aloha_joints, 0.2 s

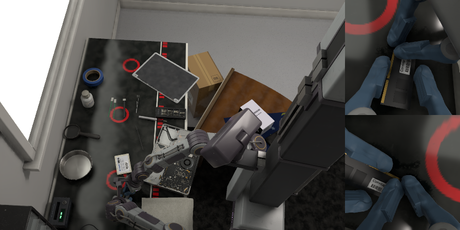R joints 116 -16 18 63 1 -27 -19, 547 21 16, 36 29 -89, 63 -77 0, 0. L joints 101 5 45 40 25 -61 70, 543 58 28, -3 -54 -84, -100 7 0, 28. Torso joints 305. Base. Camera 301 486 1491, 7 -53 -85, -98 -20 4
[1.766, 0.079, 0.782, 0.705, 0.431, -1.070, 1.220, 0.40, 2.031, -0.283, 0.319, 1.092, 0.013, -0.467, -0.340, 0.00, 0.305, 0.000, 0.000, 0.000]

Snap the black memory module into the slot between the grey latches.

[1.767, 0.082, 0.786, 0.713, 0.432, -1.067, 1.219, 0.32, 2.030, -0.285, 0.319, 1.093, 0.014, -0.465, -0.340, 0.00, 0.305, 0.000, 0.000, 0.000]
